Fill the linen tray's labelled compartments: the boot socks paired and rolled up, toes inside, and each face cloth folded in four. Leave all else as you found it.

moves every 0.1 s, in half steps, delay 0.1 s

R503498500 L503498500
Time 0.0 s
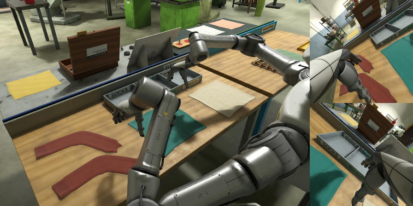C535 R531649513502600500428501570104t509490633i525612635m507613635r489613631e630604531 L476635411498600499572501431104t509510633i525388635m507387635r489387631e492631317

E509499
E532495
E565490
E599485
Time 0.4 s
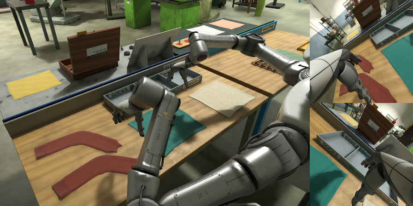C535 R531649513502600500428502570104t509490633i525612635m507613635r489613631e630604531 L476635411499600499572501431104t509510633i525388635m507387635r489387631e492631317

E626481
E641478
E643478
E631480
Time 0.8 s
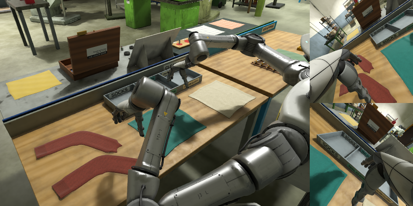C535 R531649513502600500428502570104t509490633i525612635m507613635r489613631e630604531 L476635411499600499572501431104t509510633i525388635m507387635r489387631e492631317

E606484
E570489
hold
hold
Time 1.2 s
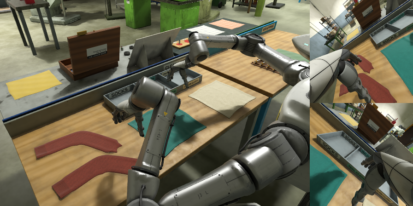C535 R531649513502600500428502570104t509490633i525612635m507613635r489613631e630604531 L476635411499600499572501431104t509510633i525388635m507387635r489387631e492631317

hold
hold
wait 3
B500502499
B500508497
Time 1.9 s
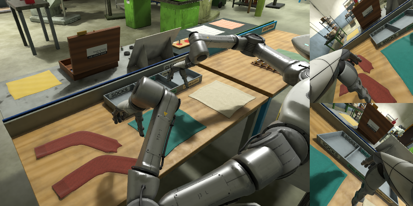C535 R531649513502600500428502570104t509490633i525612635m507613635r489613631e630604531 L476635411499600499572501431104t509510633i525388635m507387635r489387631e492631317

B500515494
B500523492
B500530490
B500537487
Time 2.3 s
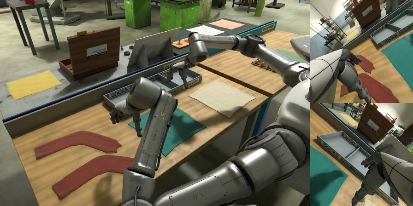C535 R530649511502600500429502571104t509490633i525612635m507613635r489613631e628604527 L473635410498600499571501430104t509510633i525388635m507387635r489387631e487631315

B500543484
B501550481
B501555480
B501560478
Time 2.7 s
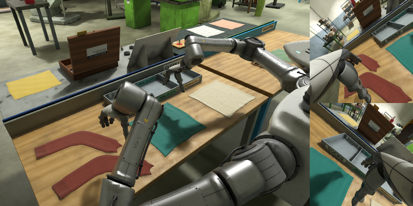C535 R524649503502600500432502574104t509490633i525612635m507613635r489613631e622604515 L463635405498600499568501427104t509510633i525388635m507387635r489387631e472631309

B501564477
B501568475
B501570474
L502498498 B501573473
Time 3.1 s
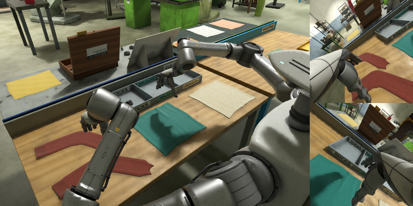C535 R513649491502600500437502578104t509490633i525612635m507613635r489613631e613604497 L446635397499600500563501423104t509510633i525388635m507387635r489387631e450631302

B501575473
B501575473
B501575473
B502574473
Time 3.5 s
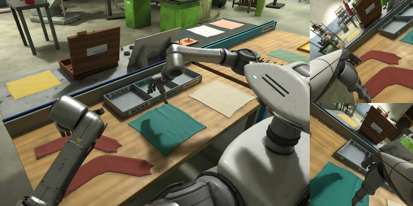C535 R501649479502600500444502583104t509490633i525612635m507613635r489613631e601605477 L426635390499600500557501418104t509510633i525388635m507387635r489387631e422631295

B502573473
B501570474
B501566476
B501562477
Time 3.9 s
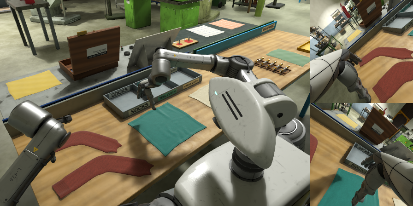C535 R487649468502600499450502587104t509490633i525612635m507613635r489613631e587605458 L406636385499600500551500414104t509510633i525388635m507387635r489387631e395631290

B501558479
B500553481
B500548483
B500541485
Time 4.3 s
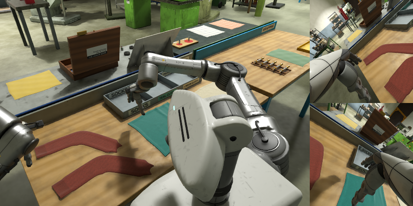C535 R476649459502600499456502590104t509490633i525612635m507613635r489613631e575605444 L390635382499600500545501411104t509510633i525388635m507387635r489387631e373631288

B500535487
B500528490
B500520492
B500512495
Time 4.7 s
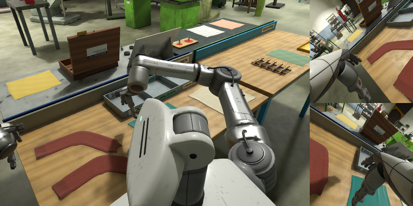C535 R468649454502600499459502591104t509490633i525612635m507613635r489613631e567605435 L379635380499600500542501409104t509510633i525388635m507387635r489387631e359631287

hold
hold
hold
E493502
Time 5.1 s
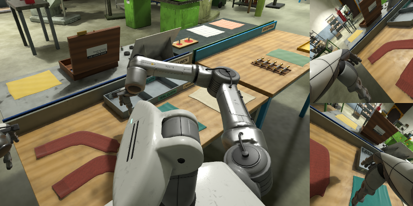C535 R467649454502600499460502592104t509490633i525612635m507613635r489613631e565605433 L378635380499600500541501409104t509510633i525388635m507387635r489387631e356631287

E471505
E438509
E403514
E375518
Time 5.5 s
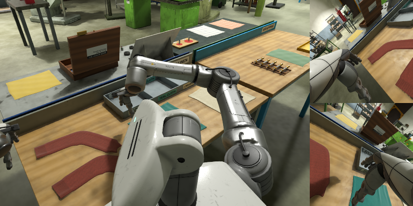C535 R467649454502600499460502592104t509490633i525612635m507613635r489613631e565604433 L377635380499600500541501409104t509510633i525388635m507387635r489387631e356631287

E360520
E359520
E374518
E403514
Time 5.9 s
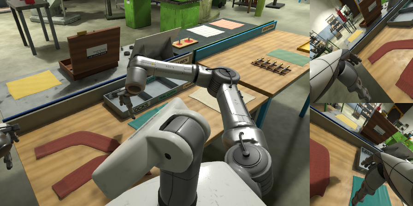C535 R467649454502600499460502592104t509490633i525612635m507613635r489613631e565604433 L378635380499600500541501409104t509510633i525388635m507387635r489387631e356631287

E440508
hold
hold
hold
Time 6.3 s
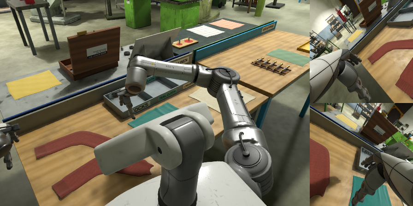C535 R467649454502600499460502592104t509490633i525612635m507613635r489613631e565604433 L378635380499600500541501409104t509510633i525388635m507387635r489387631e356631287

hold
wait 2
R500502496500496500500t500502500i500499500m500498500r500498500 L503504507500506500500t500498500i500502500m500502500r500502500
R495506492500494500500t501505501i500495501m500495500r500495500 L501512514500514500500t501495501i500505501m500505500r500505500
R493512489500490500500t501508500i500492500m500492500r500492500 L499516521500518500500t501492500i500508500m500508500r500508500
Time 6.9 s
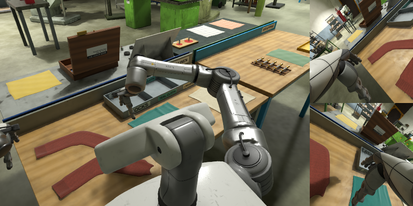C535 R467649453502600499459502591104t509491633i525612635m507612635r489613631e565605433 L378636381499600500540501408104t509509633i525389635m507388635r489387631e356631287

R491512488500488500500t501509500i500490500m500490500r500490500 L497518524500520500500t501491500i500509500m500510500r500510500
R489514487500488500500t502510500i500490500m500489500r500490500 L500520528502524501500t502490500i500510500m500511500r500511500
R489514487500488500500t502510500i500491500m500489500r500490500 L500524528502526501500t502490500i500510500m500511500r500511500
R489518484501486503500t502510500i500490500m500489500r500490500 L499526529502528501500t502490500i500510500m500511500r500510500
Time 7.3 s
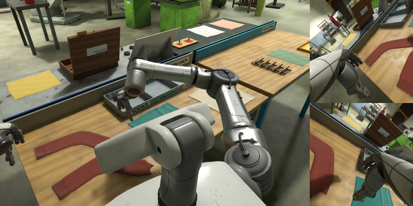C535 R465652451503600499452502588082t511502634i525600636m506600635r489601631e564606434 L377640386499600500526500403082t511498634i525400635m506400635r489399631e357635289

R487518483501486503500t502510500i500490500m500490500r500489500 L498526534500528500500t502489500i500510500m500510500r500510500
R485520482500484500500t501505500i500495500m500498500r500494500 L499526537500530500500t501495500i500505500m500502500r500505500
R485520482500484500500t500509500i500496500m500498500r500494500 L498528538502532501500t500491500i500505500m500502500r500506500
R484520481500482500500t500499500i500499500m500498500r500499500 L498530538503534499500t500501500i500501500m500502500r500501500
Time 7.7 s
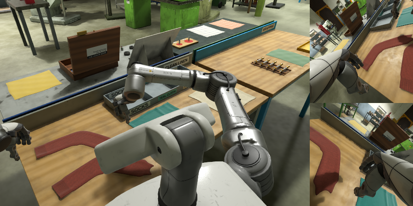C535 R462656448502600500444501583059t513513634i525588636m506589635r489588631e563609434 L376646393499600500505500400058t513486634i525412636m506411635r489411631e358638293

R485522479499482502500t500501500i500496500m500495500r500497500 L497530540503534499500t500498500i500504500m500505500r500504500
R485522479499482502500t500503500i500498500m500499500r500498500 L497532540502536501500t500498500m500501500r500502500
R485524479499482502500t501517498i500491499m500497499 L499534541502536501500t501483498i500509499m500503499
R484522481500482500500t500501500i500499500m500498500 L500534542500536500500t500500501i500501500m500502500
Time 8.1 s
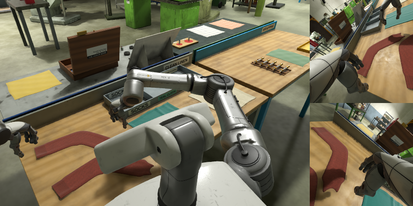C535 R458661444502600500434502575053t513516634i525585636m506586635r489585631e562612434 L375653402499600501480501402052t513483634i525416636m506414635r489415631e360642299

R482522480500482500500t500501500i500498500 L499534541500536500500t499503500
R485522479500482500500t499493501i500503500 L500534539502536501500
R485522479499482502500 L500532539502534501500
R486520480499482502500 L500530539502534501500
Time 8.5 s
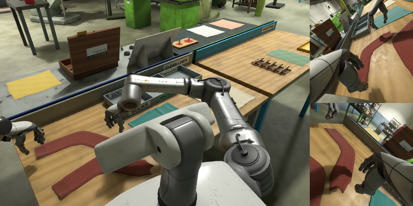C535 R454666441503600500424502565046t514521634i525582635m506584635r489585631e560616434 L375661411499600501455501411049t513482634i525417636m506416635r489415631e362644308

R485518482499484502500 L501530538500532500500
R485516482502484501500 L499530537500530500500
R485516482502484501500 L496526535502530501500
R488518481500486500500 L498526531502528501500
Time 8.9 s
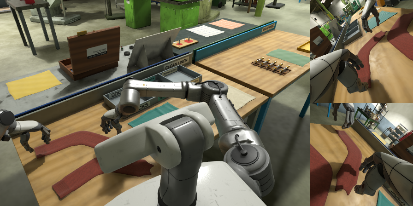C535 R450671437502600500417502556049t513518634i525584635m506584635r489585631e558619434 L374667419500600501435501424049t513482634i525417636m506416635r489415631e365644319

R489518484499488502500 L500524528502526501500
R489514487499488502500 L500520528502524501500
R490512489500488500500 L501518526500522500500
R493510489500490500500 L501516522499520502500
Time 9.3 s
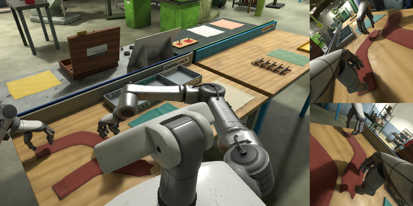C535 R447674434502600501412501547050t513518634i525584635m506584635r489585631e556622433 L373673426500600502422502438049t513482634i525417636m506416635r489415631e369644329

R495510490500492500500 L501512517501516503500
R497504493 L502506508
L503500502500504500500
hold
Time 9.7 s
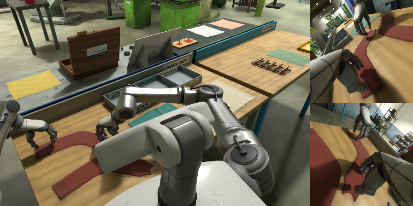C535 R446677433502600501409502542050t513518634i525584635m506584635r489585631e554623433 L373676430500600502415501447049t513482634i525417636m506416635r489415631e372642335

hold
hold
hold
R504498498 L504496498
L505494496
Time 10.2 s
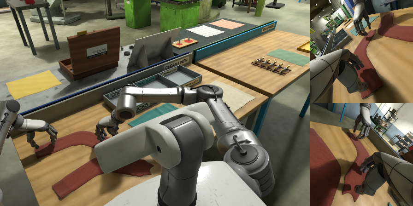C535 R446676433502600501409502542050t513518634i525584635m506584635r489585631e554623433 L373676430500600502415501448049t513482634i525417636m506416635r489415631e373642336

hold
hold
R504498498500498500500
hold
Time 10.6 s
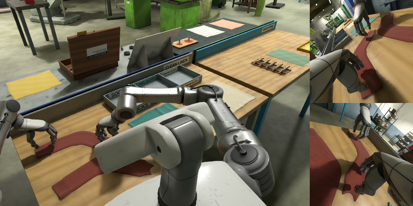C535 R446676433502600501409502542050t513518634i525584635m506584635r489585631e554623433 L374676429500600502415501448049t513482634i525417636m506416635r489415631e372642336

R501500498 L503500499
R501504498501500503500 L503504499
R501510498 L501510498
R504512498 L504514498
